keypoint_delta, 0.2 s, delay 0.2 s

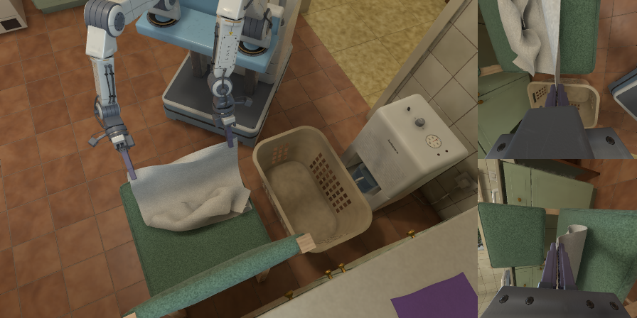R -311 983 408, 39 34 -86, -14 94 31, 3. L 10 974 536, 14 94 -31, -39 35 85, 2. Camera 1606, 4 90 44, 100 -4 0

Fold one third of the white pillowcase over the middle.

R504428501500499500502491496 L511412480483508537481518543
